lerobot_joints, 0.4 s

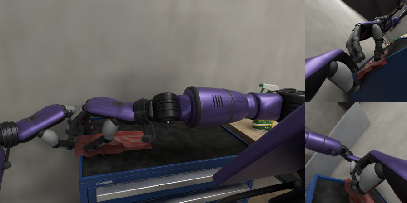R joints 88 -20 -89 65 -150 29 -125, 702 585 49, 28 51 -81, 38 72 58, 46, tips 26 46 217, 37 118 219, 7 118 219, -22 119 213, -48 122 191. L joints 38 51 -7 65 131 -78 -78, 822 589 7, 36 -67 -65, -30 57 -76, 56, tips 26 -41 217, 36 -123 219, 7 -123 219, -22 -124 213, -48 -127 191. Torso joints 391. Camera 12 541 431, 90 -29 -32, -29 -96 5
{"right_j1.pos": 88.0, "right_j2.pos": -20.5, "right_j3.pos": -89.4, "right_j4.pos": 64.7, "right_j5.pos": -149.6, "right_j6.pos": 28.7, "right_j7.pos": -124.8, "right_grip.pos": 27, "right_thumb_x.pos": 26.1, "right_thumb_y.pos": 46.3, "right_thumb_z.pos": 217.3, "right_index_x.pos": 36.8, "right_index_y.pos": 117.9, "right_index_z.pos": 219.3, "right_middle_x.pos": 6.9, "right_middle_y.pos": 118.4, "right_middle_z.pos": 219.3, "right_ring_x.pos": -21.6, "right_ring_y.pos": 119.0, "right_ring_z.pos": 213.0, "right_little_x.pos": -47.8, "right_little_y.pos": 122.3, "right_little_z.pos": 191.2, "left_j1.pos": 38.1, "left_j2.pos": 51.3, "left_j3.pos": -7.0, "left_j4.pos": 65.1, "left_j5.pos": 131.1, "left_j6.pos": -78.3, "left_j7.pos": -77.8, "left_grip.pos": 33, "left_thumb_x.pos": 26.2, "left_thumb_y.pos": -40.8, "left_thumb_z.pos": 217.5, "left_index_x.pos": 36.4, "left_index_y.pos": -123.3, "left_index_z.pos": 219.3, "left_middle_x.pos": 7.2, "left_middle_y.pos": -123.0, "left_middle_z.pos": 219.3, "left_ring_x.pos": -21.9, "left_ring_y.pos": -124.1, "left_ring_z.pos": 212.8, "left_little_x.pos": -48.3, "left_little_y.pos": -127.5, "left_little_z.pos": 191.3, "t1.pos": 391.2}

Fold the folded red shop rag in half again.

{"right_j1.pos": 87.4, "right_j2.pos": -20.5, "right_j3.pos": -89.4, "right_j4.pos": 64.4, "right_j5.pos": -150.5, "right_j6.pos": 28.5, "right_j7.pos": -124.5, "right_grip.pos": 27, "right_thumb_x.pos": 26.0, "right_thumb_y.pos": 46.1, "right_thumb_z.pos": 217.3, "right_index_x.pos": 36.9, "right_index_y.pos": 118.1, "right_index_z.pos": 219.7, "right_middle_x.pos": 7.0, "right_middle_y.pos": 118.2, "right_middle_z.pos": 219.9, "right_ring_x.pos": -21.5, "right_ring_y.pos": 119.2, "right_ring_z.pos": 213.0, "right_little_x.pos": -47.7, "right_little_y.pos": 122.4, "right_little_z.pos": 191.1, "left_j1.pos": 37.0, "left_j2.pos": 52.1, "left_j3.pos": -5.8, "left_j4.pos": 67.2, "left_j5.pos": 131.6, "left_j6.pos": -77.7, "left_j7.pos": -76.6, "left_grip.pos": 33, "left_thumb_x.pos": 26.2, "left_thumb_y.pos": -40.3, "left_thumb_z.pos": 217.6, "left_index_x.pos": 36.6, "left_index_y.pos": -122.7, "left_index_z.pos": 219.4, "left_middle_x.pos": 7.2, "left_middle_y.pos": -123.2, "left_middle_z.pos": 219.3, "left_ring_x.pos": -21.9, "left_ring_y.pos": -124.1, "left_ring_z.pos": 212.7, "left_little_x.pos": -48.3, "left_little_y.pos": -127.3, "left_little_z.pos": 191.3, "t1.pos": 391.3}
